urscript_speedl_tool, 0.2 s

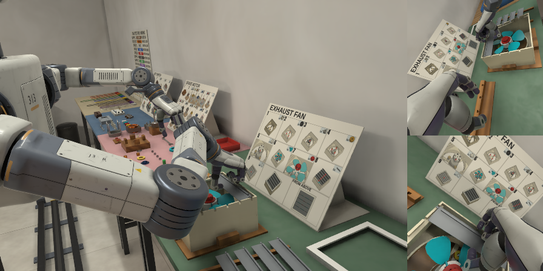R 39 442 919, 1 100 7, 89 -4 45, 25, tips 16 19 107, 16 74 108, 6 44 73, -10 40 62, -21 39 59. L -141 346 1176, 0 100 0, -87 0 50, 42, tips 15 -19 124, 23 -76 125, 6 -75 125, -10 -40 66, -21 -39 59. Base. Camera 1346, -2 29 96, 100 8 0

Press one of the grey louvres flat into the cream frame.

speedl(in_tool([0.002, 0.001, -0.024, 0.00, 0.00, 0.00]), a=5) # right
rq_move(188) # right
set_thumb([0.000, 0.000, 0.000]) # right
set_index([0.000, 0.000, 0.000]) # right
set_middle([0.000, 0.000, 0.000]) # right
set_ring([0.000, 0.000, 0.006]) # right
set_little([0.000, 0.000, 0.000]) # right
speedl(in_tool([0.000, 0.000, 0.000, 0.00, 0.00, 0.00]), a=5) # left
rq_move(143) # left
set_thumb([0.000, 0.000, 0.000]) # left
set_index([0.000, 0.000, 0.000]) # left
set_middle([0.000, 0.000, 0.000]) # left
set_ring([0.000, 0.000, 0.000]) # left
set_little([0.000, 0.000, 0.000]) # left
set_base([0.000, 0.000, 0.00])
